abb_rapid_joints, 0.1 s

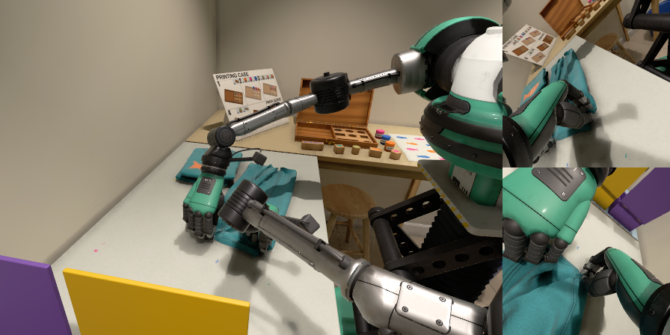R joints 79 -2 -90 43 102 -52 -50, 557 119 15, -1 -6 -100, 9 99 -7, 0, tips 16 46 121, 21 59 125, 5 57 124, -12 54 122, -27 56 109. L joints 54 54 -66 99 103 -59 -68, 426 129 17, -1 -9 -100, 9 99 -9, 4, tips 14 -36 126, 21 -55 126, 4 -55 126, -13 -52 122, -28 -55 109. Torso joints 236. Base. Camera 382 564 438, 17 -87 -47, -98 -22 5
T_ROB_R: MoveAbsJ [78.7,-1.7,-89.9,42.8,102.0,-52.4,-50.0], vmax, fine, tool0;
T_ROB_R: g_MoveTo 0.0;
T_ROB_R: Set_thumb [15.6,45.7,120.8];
T_ROB_R: Set_index [20.9,59.3,124.6];
T_ROB_R: Set_middle [4.6,56.5,124.2];
T_ROB_R: Set_ring [-12.4,54.3,121.6];
T_ROB_R: Set_little [-27.1,56.4,109.4];
T_ROB_L: MoveAbsJ [53.6,54.1,-66.2,98.7,103.2,-59.4,-68.0], vmax, fine, tool0;
T_ROB_L: g_MoveTo 4.0;
T_ROB_L: Set_thumb [14.4,-35.7,125.6];
T_ROB_L: Set_index [21.1,-54.7,125.5];
T_ROB_L: Set_middle [4.2,-54.6,125.6];
T_ROB_L: Set_ring [-12.5,-51.8,122.2];
T_ROB_L: Set_little [-28.0,-54.9,109.4];
Set_torso [235.5];
Set_base [0.0,0.0,0.0];

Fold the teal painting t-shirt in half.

T_ROB_R: MoveAbsJ [78.4,-2.3,-89.8,41.4,102.1,-52.6,-50.9], vmax, fine, tool0;
T_ROB_R: Set_thumb [19.6,69.7,107.7];
T_ROB_R: Set_index [19.9,41.2,117.6];
T_ROB_R: Set_middle [4.9,48.7,120.8];
T_ROB_R: Set_ring [-12.4,53.3,121.6];
T_ROB_R: Set_little [-27.1,55.4,109.4];
T_ROB_L: MoveAbsJ [53.5,53.8,-66.4,98.3,103.0,-59.4,-68.2], vmax, fine, tool0;
T_ROB_L: g_MoveTo 0.0;
T_ROB_L: Set_thumb [15.5,-39.4,124.5];
T_ROB_L: Set_index [21.1,-49.3,125.0];
T_ROB_L: Set_middle [4.2,-49.2,125.1];
T_ROB_L: Set_ring [-12.5,-46.8,121.2];
T_ROB_L: Set_little [-27.5,-49.4,109.4];
Set_base [0.2,0.0,0.0];
